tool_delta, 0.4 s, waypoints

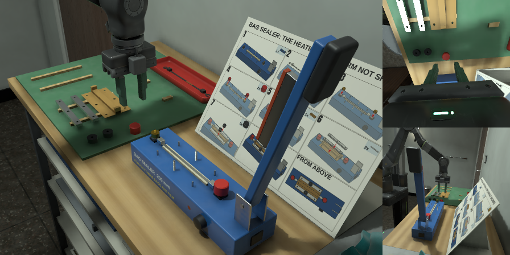R -132 465 825, 0 100 0, 80 0 60, 40. Base. Camera 571, 0 55 83, 100 -1 0

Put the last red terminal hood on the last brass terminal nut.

R501500580500501500500 B500500500
